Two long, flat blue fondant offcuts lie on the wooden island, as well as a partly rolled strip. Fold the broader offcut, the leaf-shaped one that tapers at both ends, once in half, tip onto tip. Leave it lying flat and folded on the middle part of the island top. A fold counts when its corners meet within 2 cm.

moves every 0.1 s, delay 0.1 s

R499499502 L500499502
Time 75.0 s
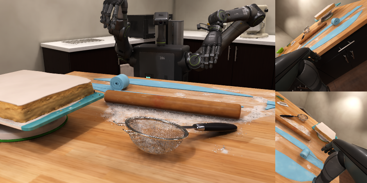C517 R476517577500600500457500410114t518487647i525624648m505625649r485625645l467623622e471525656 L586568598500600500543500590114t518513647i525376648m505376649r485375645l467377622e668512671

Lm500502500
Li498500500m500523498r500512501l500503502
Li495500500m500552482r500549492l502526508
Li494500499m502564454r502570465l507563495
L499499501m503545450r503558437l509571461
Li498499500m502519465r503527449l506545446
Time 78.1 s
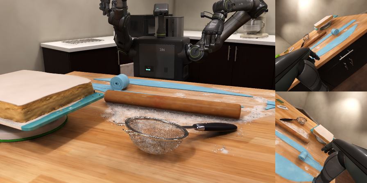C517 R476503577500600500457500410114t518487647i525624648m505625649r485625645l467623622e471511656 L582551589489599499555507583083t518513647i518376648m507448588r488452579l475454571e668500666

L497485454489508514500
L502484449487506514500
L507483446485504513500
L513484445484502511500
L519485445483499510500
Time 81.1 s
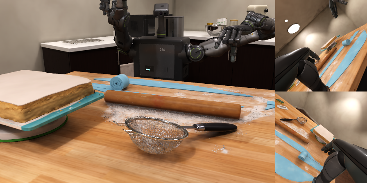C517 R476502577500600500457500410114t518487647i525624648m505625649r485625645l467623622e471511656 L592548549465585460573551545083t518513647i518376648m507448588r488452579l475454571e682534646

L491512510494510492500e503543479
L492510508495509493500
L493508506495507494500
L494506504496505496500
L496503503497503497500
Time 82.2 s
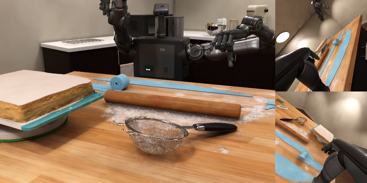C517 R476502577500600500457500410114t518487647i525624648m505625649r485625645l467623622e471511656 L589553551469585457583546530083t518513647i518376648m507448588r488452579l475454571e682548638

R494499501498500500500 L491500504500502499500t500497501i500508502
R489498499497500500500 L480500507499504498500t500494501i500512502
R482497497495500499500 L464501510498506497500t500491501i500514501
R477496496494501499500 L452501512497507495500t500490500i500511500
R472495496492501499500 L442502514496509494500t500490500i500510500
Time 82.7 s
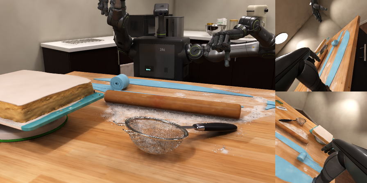C517 R473502576500600497457497410114t518487647i525624648m505625649r485625645l467623622e467513655 L582554553468585458585545526068t518505648i518390649m507448588r488452579l475454571e676561627

R467495496490501499500 L436501515495510493500t500489500i500510500
R462495496489501499500 L432502516495510493500t500489500i500511500
R459495497488501499500 L430502518495510493500t500489500i500511500
R457495499488502500500 L429503518495511493500t500489500i500511500
R456495501487502501500 L429504519495511493500t500490500i500511500
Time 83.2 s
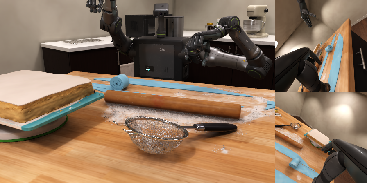C517 R459500573501599483455485412114t518487647i525624648m505625649r485625645l467623622e455521653 L557556559471585457592538512042t518488648i518407649m507448588r488452579l475454571e647580601

R456496503487502501500 L430505518495511493500t500490500i500506500
R457497504488502501500 L430505518495511493500t500490500i500506500
R459498505489502501500 L430506518495511493500t500499500
R463499507490503502500 L430506518495511493500t501488498i502517497m500500498r500500497l500500498
R467499507491503502500 L430508518495511493500t500499500i500501500m500499500r500500499l500500499
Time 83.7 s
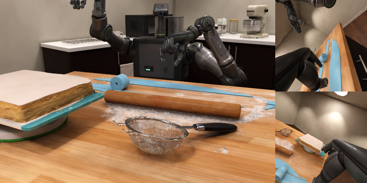C517 R442499573499594466453470417114t518487647i525624648m505625649r485625645l467623622e441531653 L528559565472585455596529495025t518476648i518417649m507449588r488452579l475453571e607590589

R472499508492502502500 L430508518495511493500t499496500m500500501
R476499507493502502500 L430509518495511493500t499500501r500500501l500500501
R480499507494501502500 L430510519495511493500
R484500506495501502500 L431511519495511493500
R488500506 L431512518495511493500
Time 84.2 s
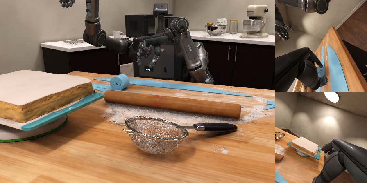C517 R431499574495590457452460422114t518487647i525624648m505625649r485625645l467623622e434537654 L500563572473585454596519479020t518471648i518418650m507448589r488452578l474453571e569595591

R493500504498501501500 L432513518495511493500
L432513518495511493500
L435513517495510493500
L439512516495509494500
L446511514496508495500
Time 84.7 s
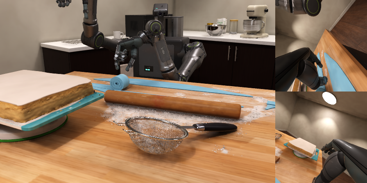C517 R428499575493589455452457424114t518487647i525624648m505625649r485625645l467623622e432538654 L473568578475585453593507464019t518471648i518418650m507448589r488452578l474453571e540596603

L455509511496507496500
L466507508497506497500
L475505506
L486502504499503500500
L494501502499501500500
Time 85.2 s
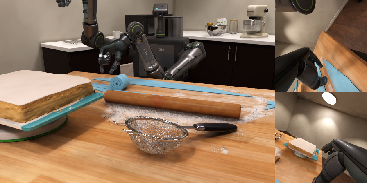C517 R428499575493589455452457424114t518487647i525624648m505625649r485625645l467623622e432538654 L457572582476584452590500456019t518471648i518418650m507448589r488452578l474453571e529595610

hold
L500499501
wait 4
R502498502 L502498501
hold
hold
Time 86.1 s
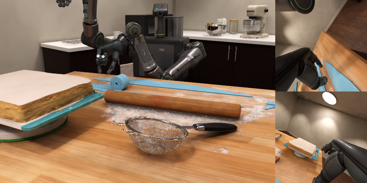C517 R428499575493589455452457424114t518487647i525624648m505625649r485625645l467623622e432538654 L456572583476584451589500455019t518471648i518418650m507448589r488452578l474453571e528595611

R502498502
hold
hold
L497504503500501501500
L493509504501501502500
L491516505501502503500
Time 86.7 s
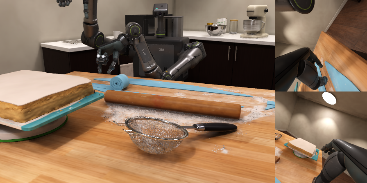C517 R429498576493589455452457424114t518487647i525624648m505625649r485625645l467623622e432538654 L455573583475584452589500455019t518471648i518418650m507448589r488452578l474453571e528596611

L492520505501501503500
L495520504
R501499501 L498519503
L500514501
L502511500
